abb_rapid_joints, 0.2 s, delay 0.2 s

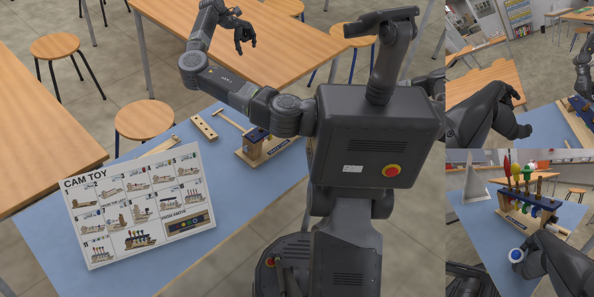R joints 78 23 -115 88 -40 34 143, 322 42 765, -59 17 -79, 28 96 0, 6, tips 15 32 125, 15 63 125, 6 44 68, -10 41 60, -21 40 55. L joints 95 58 -78 69 119 -78 -23, 537 334 1052, -22 -26 -94, -76 64 0, 39, tips 15 -9 124, 15 -84 126, 6 -43 74, -10 -40 66, -21 -39 60. Torso joints 279. Base. Camera -810 343 1878, 70 5 -72, 6 -100 0
T_ROB_R: MoveAbsJ [78.0,23.0,-115.5,87.7,-39.6,34.4,142.9], vmax, fine, tool0;
T_ROB_R: g_MoveTo 5.9;
T_ROB_R: Set_thumb [15.1,32.3,124.6];
T_ROB_R: Set_index [15.2,62.6,125.4];
T_ROB_R: Set_middle [6.5,43.9,67.7];
T_ROB_R: Set_ring [-9.6,40.6,60.5];
T_ROB_R: Set_little [-21.4,40.3,54.7];
T_ROB_L: MoveAbsJ [94.6,58.4,-78.2,68.5,119.5,-77.9,-23.4], vmax, fine, tool0;
T_ROB_L: g_MoveTo 39.4;
T_ROB_L: Set_thumb [15.3,-9.2,124.4];
T_ROB_L: Set_index [15.2,-84.0,125.6];
T_ROB_L: Set_middle [5.8,-43.1,74.3];
T_ROB_L: Set_ring [-9.7,-40.5,65.8];
T_ROB_L: Set_little [-20.9,-39.4,59.7];
Set_torso [279.2];
Set_base [0.0,0.0,0.0];

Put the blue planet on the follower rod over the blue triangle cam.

T_ROB_R: MoveAbsJ [80.6,23.7,-115.7,90.1,-39.3,34.4,144.8], vmax, fine, tool0;
T_ROB_R: g_MoveTo 0.0;
T_ROB_R: Set_thumb [15.0,35.8,123.9];
T_ROB_R: Set_index [15.4,59.0,124.6];
T_ROB_R: Set_middle [6.4,43.8,66.9];
T_ROB_R: Set_ring [-9.6,40.6,60.2];
T_ROB_R: Set_little [-21.2,40.3,54.7];
T_ROB_L: g_MoveTo 39.5;
T_ROB_L: Set_thumb [15.2,-9.1,124.3];
T_ROB_L: Set_index [14.6,-84.4,125.6];
T_ROB_L: Set_middle [5.7,-43.2,74.4];
T_ROB_L: Set_ring [-9.8,-40.5,65.1];
T_ROB_L: Set_little [-20.6,-39.4,59.9];
Set_base [0.1,0.2,0.0];
